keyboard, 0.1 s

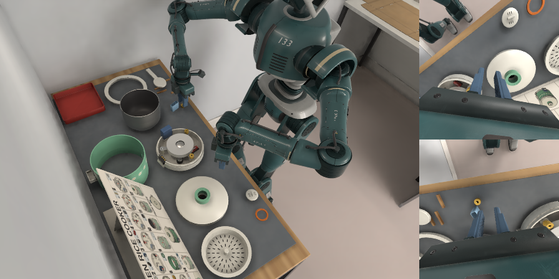R -70 969 944, 0 100 0, 59 0 -81, 24. L 91 902 590, 0 100 0, -25 0 -97, 24. Base. Camera 1046, 4 79 61, 100 -5 0

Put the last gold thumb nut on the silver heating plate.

R> a1 f9 w7 e1
